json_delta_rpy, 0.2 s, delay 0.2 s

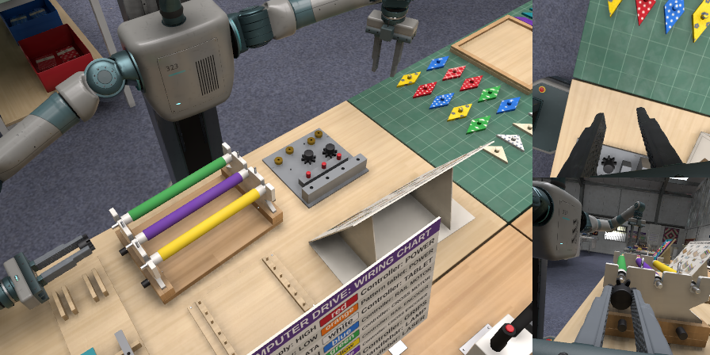R 463 -462 973, -16 99 0, 99 16 0, 28. L 397 497 1060, 0 0 -100, 87 50 0, 45. Base. Camera 1224 -318 1902, -58 28 -76, 49 87 -6

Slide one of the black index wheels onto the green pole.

{"right": {"position": {"x": -2.1, "y": 10.8, "z": -0.2}, "grip": 0.00}}
